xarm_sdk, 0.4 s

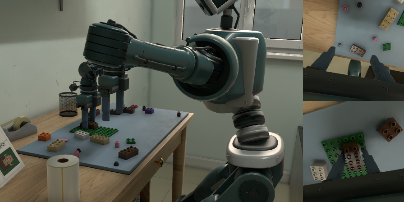R 525 3 36, 0 1 -100, -1 -100 -1, 43. L 321 214 156, 0 0 -100, 0 -100 0, 84. Base. Camera -134 1160 449, 32 -92 -23, -94 -34 4
right.set_servo_cartesian([525.3, 3.1, 35.7, -179.6, -0.1, -0.7])
right.set_gripper_position(330)
left.set_servo_cartesian([321.2, 213.7, 156.2, -179.8, 0.0, 0.2])
left.set_gripper_position(649)
base.move(0.0, 0.0, 0.0)

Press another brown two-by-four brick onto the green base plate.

right.set_servo_cartesian([525.3, 3.3, 45.6, -179.6, 0.0, -0.7])
right.set_gripper_position(352)
left.set_servo_cartesian([321.2, 214.0, 156.0, -179.8, 0.0, 0.2])
base.move(-0.1, 0.0, 0.0)
